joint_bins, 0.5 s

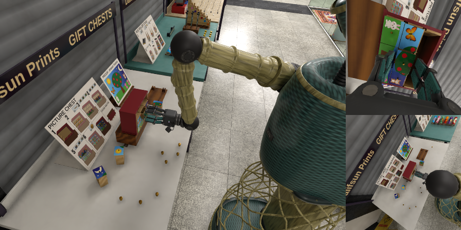R joints 113 -9 -8 127 18 100 105, 710 -296 155, 97 -22 0, 0 0 100, 55. Torso joints 705. Base. Camera 621 647 987, -3 -75 -66, -100 0 5

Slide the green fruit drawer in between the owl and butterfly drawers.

128 128 128 129 128 129 128 45 128 128 128 128
